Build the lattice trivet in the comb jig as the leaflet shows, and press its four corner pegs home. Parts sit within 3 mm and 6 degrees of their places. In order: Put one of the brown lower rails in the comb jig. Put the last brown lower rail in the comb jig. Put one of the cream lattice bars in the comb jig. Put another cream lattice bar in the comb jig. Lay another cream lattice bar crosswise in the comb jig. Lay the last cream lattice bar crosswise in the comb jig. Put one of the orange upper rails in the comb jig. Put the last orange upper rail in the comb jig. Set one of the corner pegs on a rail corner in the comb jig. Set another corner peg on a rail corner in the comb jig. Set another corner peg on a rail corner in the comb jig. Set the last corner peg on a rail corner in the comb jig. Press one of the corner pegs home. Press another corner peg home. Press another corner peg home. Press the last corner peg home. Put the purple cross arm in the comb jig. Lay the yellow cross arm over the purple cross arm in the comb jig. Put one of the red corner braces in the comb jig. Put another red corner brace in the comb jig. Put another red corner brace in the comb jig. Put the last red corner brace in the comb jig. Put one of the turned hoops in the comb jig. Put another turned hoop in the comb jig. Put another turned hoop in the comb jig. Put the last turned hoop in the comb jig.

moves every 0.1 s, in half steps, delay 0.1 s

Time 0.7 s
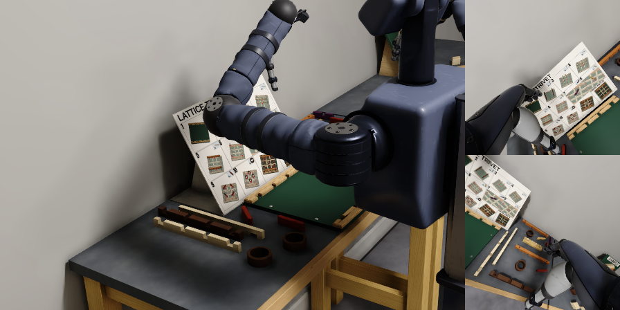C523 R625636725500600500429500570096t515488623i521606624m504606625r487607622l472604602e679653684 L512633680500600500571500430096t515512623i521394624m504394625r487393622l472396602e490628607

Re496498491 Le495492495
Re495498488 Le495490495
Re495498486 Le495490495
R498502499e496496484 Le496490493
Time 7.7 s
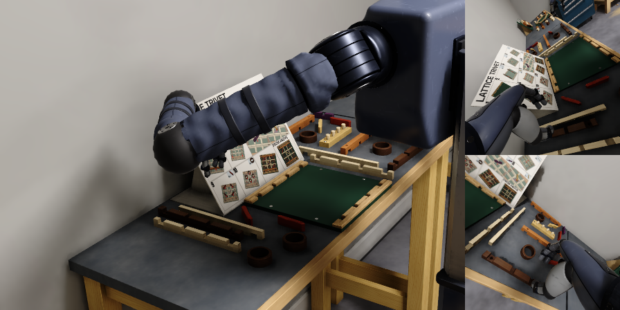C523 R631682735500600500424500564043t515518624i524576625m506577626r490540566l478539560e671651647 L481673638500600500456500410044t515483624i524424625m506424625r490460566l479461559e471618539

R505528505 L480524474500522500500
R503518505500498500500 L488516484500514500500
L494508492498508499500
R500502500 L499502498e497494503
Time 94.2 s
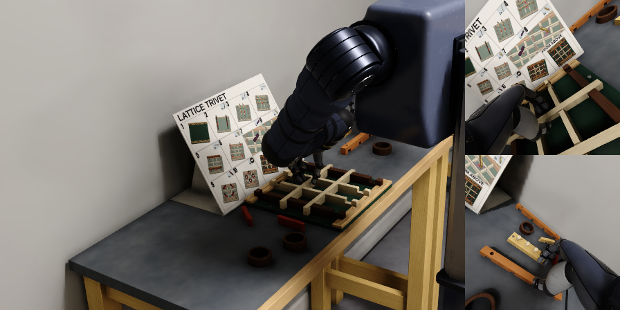C523 R599693773500600500420500560029t515524624i524569625m506569625r490540566l479539560e647638687 L544704681499600500580501440024t515472624i524434626m506434626r490459565l479461559e522645598

R500518500 L498460499r500501501e483486508
R498520499 L495462495500504500500
R497518497 L494468490500510500500
R499518498 L488474482500516500500
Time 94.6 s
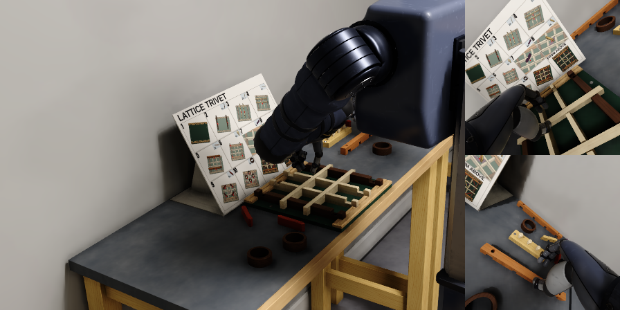C523 R599697773500600500420500559029t515524624i524569625m506569625r490540566l479539560e645639686 L543695681499600500579501439024t515472624i524434626m506434626r490460566l479461559e518642599

R501518498 L484482475500522500500
R499516498 L483488471498528499500
R501516498 L482492468498530499500
R500516500 L480492466500532500500
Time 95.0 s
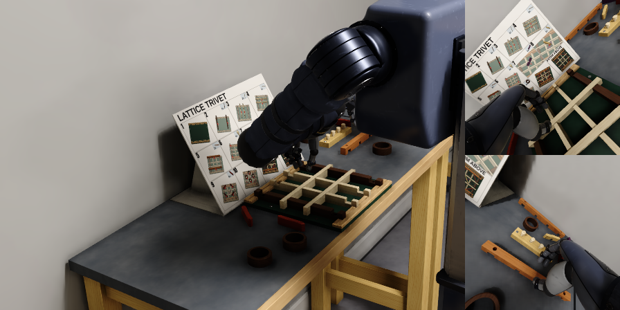C523 R599701772500600500420500560029t515524624i524569625m506569625r490540566l479539560e644639686 L540691675498600500566501425024t515472624i524434626m506434626r490460566l479461559e509642593

R500514500 L480492466500532500500e441484459
R499512498 L478492465501532498500
R501510498 L478490465499532498500
R500510500 L480492466498532499500
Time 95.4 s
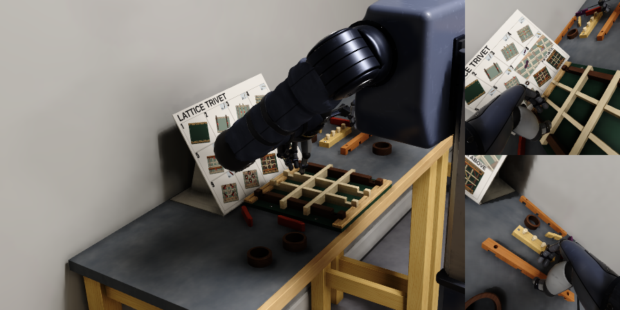C523 R599704772500600500420500560029t515524624i524569625m506569625r490540566l479539560e642640686 L535689667499600500546501411024t515472624i524434626m506434626r490460566l479461559e496639584

R500508500 L480490468500532500500
R500506500 L480490468501532498500
R500506500 L480492466501532498500
R500504500 L478492465500532500500
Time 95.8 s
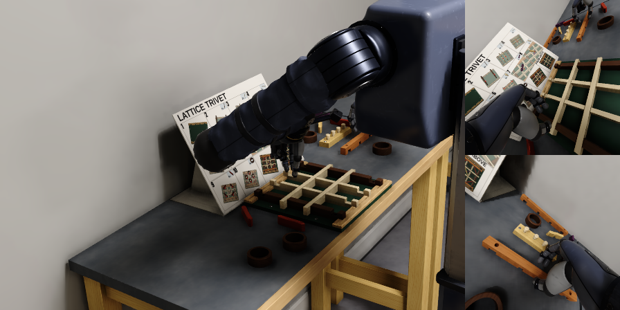C523 R599706772500600500420500560029t515524624i524569625m506569625r490540566l479539560e641640686 L531687660499600500522501403024t515472624i524434626m506434626r490460566l479461559e486634574

R500504500 L478494465498532499500e460464464
R500506500 L480494468498532499500e464460465
R500506500 L482492468501530498500e468462464
R501506498 L480492468501530498500
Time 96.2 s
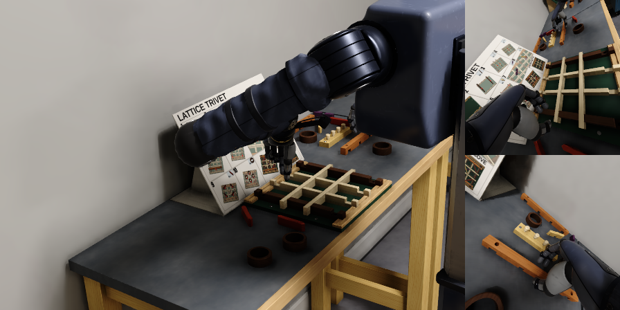C523 R599707772500600500420500560029t515524624i524569625m506569625r490540566l479539560e640640686 L527686652499600500498500400024t515472624i524434626m506434626r490460566l479461559e478627566

R501506498 L480492466498532499500
R500504500 L480492466498532499500
R500504500 L480492466498532499500
R500506500 L480492468500532500500
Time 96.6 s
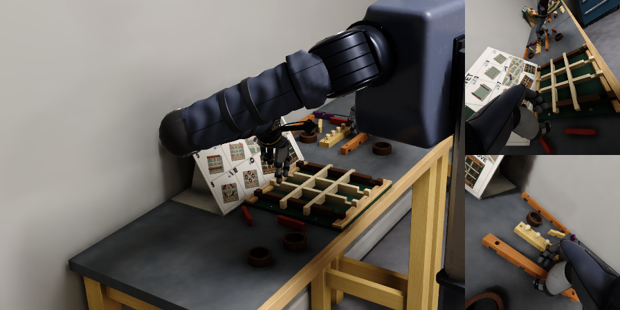C523 R599708772500600500420500560029t515524624i524569625m506569625r490540566l479539560e640640686 L523684645499600500474500404024t515472624i524434626m506434626r490460566l479461559e472618558

R500506500 L480490468501532498500
R500506500 L480490466499532498500
R500504500 L480492468498532499500
R500504500 L481494472500528500500
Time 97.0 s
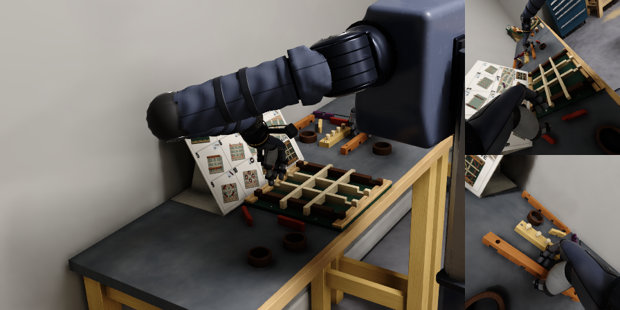C523 R599710772500600500420500560029t515524624i524569625m506569625r490540566l479539560e639640687 L518682637500600500451500413024t515472624i524434626m506434626r490460566l479461559e467608553

R500504500 L483494477500522500500
L490496483500516500500
R500500500 L495498488498512499500e496484499
L498498493
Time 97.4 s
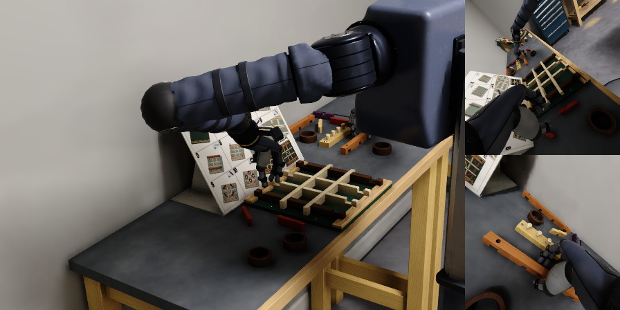C523 R599710772500600500420500560029t515524624i524569625m506569625r490540566l479539560e638640687 L515681633500600501438500422024t515472624i524434626m506434626r490460566l479461559e466602550

L499498498500502500500
hold
hold
Rt500504500i500497500m500497500
R500500500t500505500i500491500m500491500
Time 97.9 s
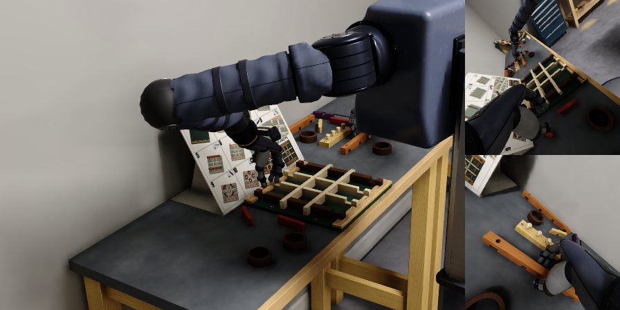C523 R599710772500600500420500560029t515524624i524569625m506569625r490540566l479539560e638640687 L515681632500600500436500423024t515472624i524434626m506434626r490460566l479461559e465600550

Rt500505500i500496500m500494500
Rt500505500i500495500m500496500
Rt500504500i500497500m500497500
Rt500502500i500499500m500499500
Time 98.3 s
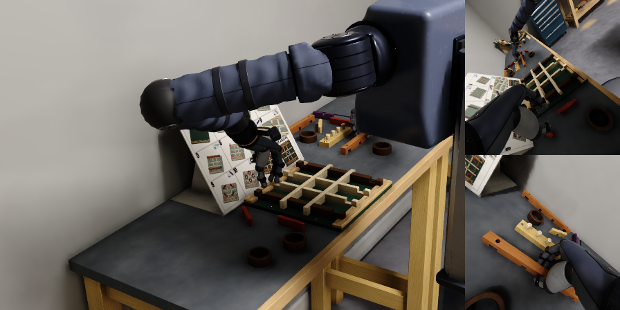C523 R599711772500600500420500560018t515530624i524563625m506563625r490540566l479539560e638640687 L515681632500600500436500423024t515472624i524434626m506434626r490460566l479461559e465600550

Rt501511496i499496498m500495498r500500498l500500499
Rt502521492i498491497m499491496r500500497l500500497
Rt502523491i498489496m499489495l501500497
Ri498488496m499489495r500500497
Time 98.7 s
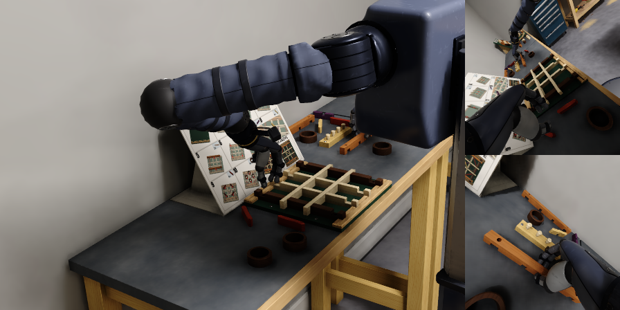C523 R599711772500600500420500560013t516534623i524562625m506561625r490540564l479539558e638640687 L515681632500600500436500423024t515472624i524434626m506434626r490460566l479461559e465600550

Ri498487496m499488495r500500497l501501497
Ri498488496
Rm500489495r500500497
R500498500t502519493i499490496m500491496r500500497l500500498
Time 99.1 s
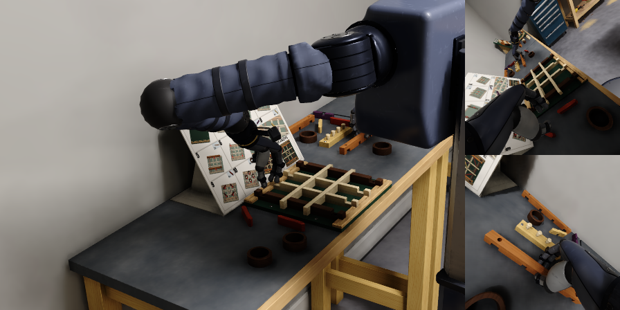C523 R599711772500600500420500560012t515533624i523561625m505561625r491540561l479540555e638640687 L515681632500600500436500423024t515472624i524434626m506434626r490460566l479461559e465600550

R500492500t501518494i499490497l500500498
R501482498t501517494i499491497r500501497l500500498
R501466498t501516494m500492496l500501498
R501454498t501516495i499492497m500492497
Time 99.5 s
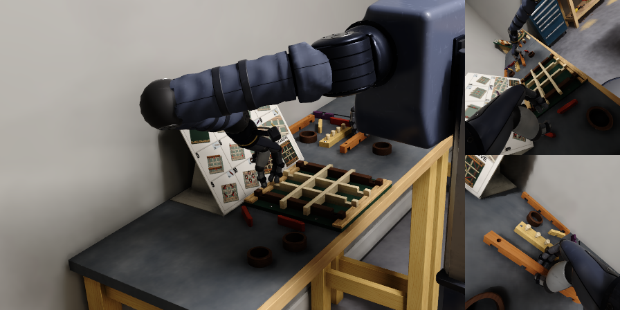C523 R599708772500600500420500560013t515533624i524561625m506561625r491540558l479540553e640640686 L515681632500600500436500423024t515472624i524434626m506434626r490460566l479461559e465600550

R501450498t501515495r499501499
R499450496t501516495l500501499
R495456482r499502499
R491466464
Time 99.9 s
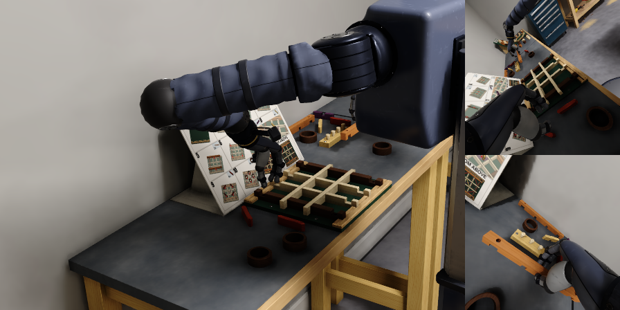C523 R599697771500600500420500560013t515533624i524561625m506561625r490541556l478542551e645640685 L515681632500600500436500423024t515472624i524434626m506434626r490460566l479461559e465600550

R487482442
R484492429
R484498423
R482500421
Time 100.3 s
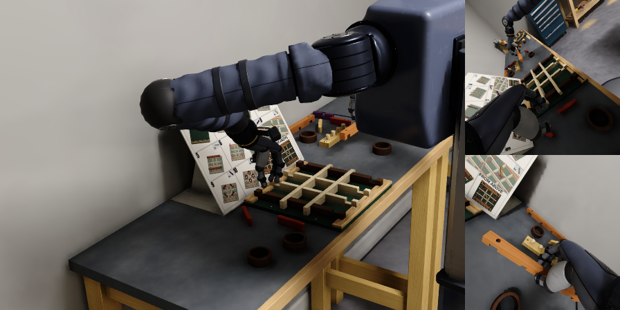C523 R596693760500600500420500560013t515533624i524561625m506561625r490543556l478542551e655643678 L515681632500600500436500423024t515472624i524434626m506434626r490460566l479461559e465600550

R480500420
R478500420
R480500420
R481500418
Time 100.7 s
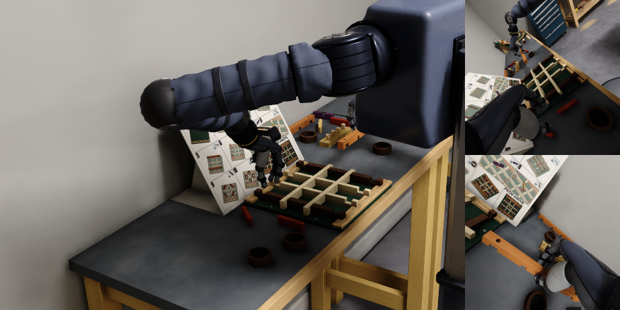C523 R592693740500600500420500560013t515533624i524561625m506561625r490543556l478542551e663646668 L515681632500600500436500423024t515472624i524434626m506434626r490460566l479461559e465600550

R481500418
R481500418e511518451
R480500420e507520450
R480498420
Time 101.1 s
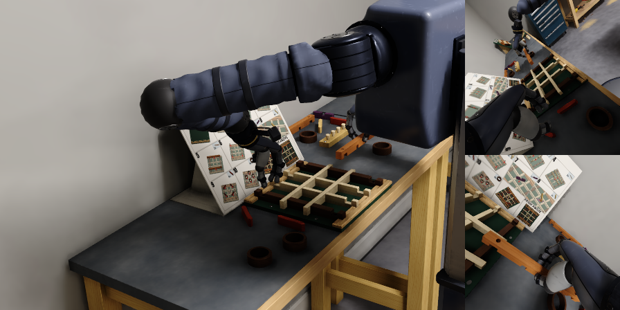C523 R588693724500600500420500560013t515533624i524561625m506561625r490543556l478542551e667650657 L515681632500600500436500423024t515472624i524434626m506434626r490460566l479461559e465600550

R480500420
R480500420t501515495i499493498
R480500420
R480500420
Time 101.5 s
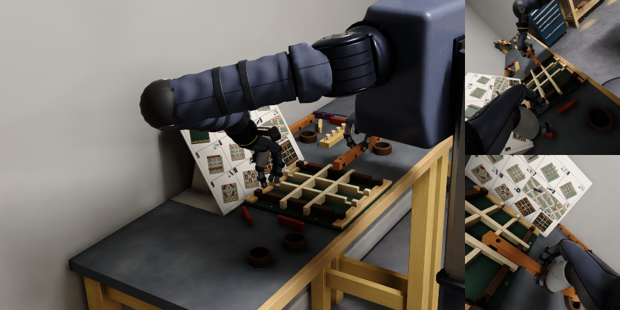C523 R583693704500600500420500560013t515533624i524561625m506561625r490543556l478542551e668653646 L515681632500600500436500423024t515472624i524434626m506434626r490460566l479461559e465600550

R480500420
R480500420
R480500420
R480500420
